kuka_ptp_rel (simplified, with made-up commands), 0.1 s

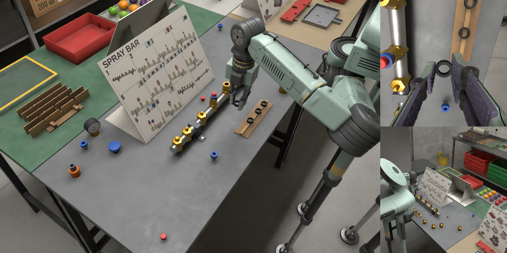R joints -112 106 64 126 -119 -100 -115, 468 234 121, 0 0 -100, -100 -7 0, 22. Torso joints 615. Base. Camera 177 935 830, 37 -55 -75, -83 -56 0

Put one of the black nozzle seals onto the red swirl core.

PTP_REL {A1 2.73, A2 1.91, A3 1.01, A4 -3.37, A5 -0.58, A6 0.23, A7 -0.97}
GRIP(17.4)
